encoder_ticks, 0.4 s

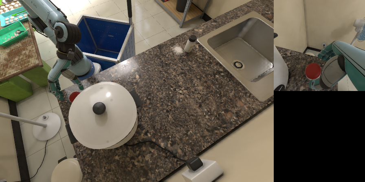R joints -61 -44 38 111 -47 69 133, 557 235 85, 34 32 -88, 68 -73 0, 81, tips 18 6 148, 25 105 149, 5 105 149, -15 106 145, -33 108 129. Camera 713 623 649, -39 -13 -91, -26 96 -3
1353,1543,2484,3314,1509,2838,3560,81,18,6,148,25,105,149,5,105,149,-15,106,145,-33,108,129

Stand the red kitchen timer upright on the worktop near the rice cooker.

1324,1518,2424,3292,1532,2933,3499,95,18,-1,148,25,112,149,5,113,149,-15,112,145,-33,114,127
